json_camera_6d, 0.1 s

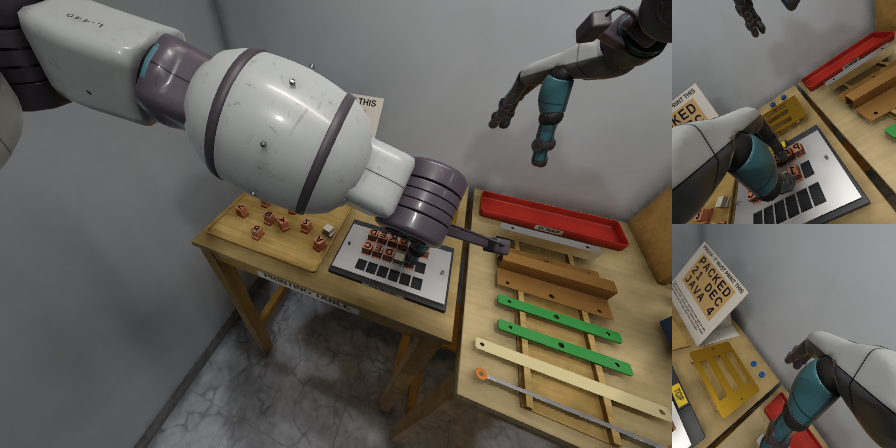R 342 -165 489, 0 70 72, -5 -71 70, 119, tips 21 -14 152, 30 130 154, 6 130 154. L 157 51 531, 0 68 74, -35 69 -63, 11, tips 22 -36 153, 23 -80 155, 9 -55 90. Base. Head -3 46. Camera 489, 0 -70 -72
{"right": {"position": [0.342, -0.165, 0.489], "rotation": [-0.999, 0.036, -0.035, -0.050, -0.715, 0.698], "gripper": 0.119, "thumb": [0.021, -0.014, 0.152], "index": [0.030, 0.130, 0.154], "middle": [0.006, 0.130, 0.154]}, "left": {"position": [0.157, 0.051, 0.531], "rotation": [0.937, 0.254, -0.239, -0.348, 0.692, -0.633], "gripper": 0.011, "thumb": [0.022, -0.036, 0.153], "index": [0.023, -0.080, 0.155], "middle": [0.009, -0.055, 0.090]}, "base": [0.000, 0.000, 0.000], "head": [-0.050, 0.800]}

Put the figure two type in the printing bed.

{"right": {"position": [0.342, -0.165, 0.489], "rotation": [-0.999, 0.036, -0.035, -0.050, -0.715, 0.698], "gripper": 0.119, "thumb": [0.021, -0.013, 0.152], "index": [0.030, 0.130, 0.154], "middle": [0.006, 0.130, 0.155]}, "left": {"position": [0.153, 0.042, 0.526], "rotation": [0.912, 0.292, -0.288, -0.410, 0.660, -0.630], "gripper": 0.014, "thumb": [0.022, -0.034, 0.153], "index": [0.023, -0.082, 0.155], "middle": [0.008, -0.055, 0.092]}, "base": [0.000, 0.000, 0.000], "head": [-0.050, 0.800]}
